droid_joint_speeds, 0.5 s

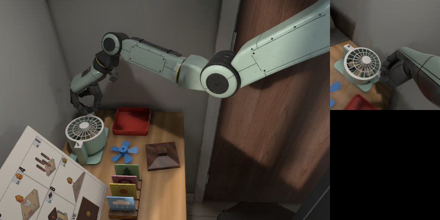R joints 27 39 58 22 -67 -39, 763 -245 863, 0 0 -100, 99 16 0, 14, tips 19 40 149, 31 73 150, 8 73 150, -14 50 74. Torso joints 661. Base. Camera 468 411 1426, 3 -76 -65, -100 -4 0

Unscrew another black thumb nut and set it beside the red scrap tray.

[0.00, 0.00, 0.02, 0.00, -0.02, 0.01, 1.00, 0.000, 0.000, 0.000, 0.000, 0.000, 0.000, 0.000, 0.000, 0.000, 0.000, 0.000, 0.000, 0.000, 0.000, 0.000, 0.000]
